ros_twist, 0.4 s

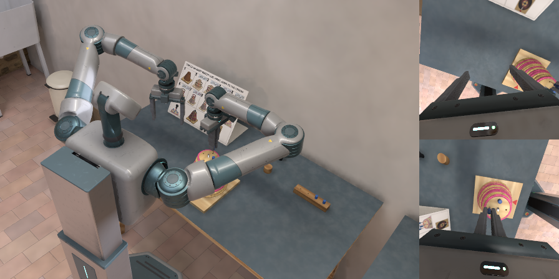R 476 -137 225, 0 0 -100, -99 15 0, 11. L 484 114 248, 0 0 -100, 36 -93 0, 120. Base. Camera -625 -791 1410, 64 39 -67, 55 -83 4

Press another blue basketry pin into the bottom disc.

right_twist: {linear: {x: 0.001, y: -0.002, z: -0.020}, angular: {x: 0.00, y: 0.00, z: 0.00}}
right_gripper: {position: 0.000}
left_twist: {linear: {x: 0.000, y: 0.000, z: 0.000}, angular: {x: 0.00, y: 0.00, z: 0.00}}
left_gripper: {position: 0.120}
cmd_vel: {linear: {x: 0.000, y: 0.000}, angular: {z: 0.000}}
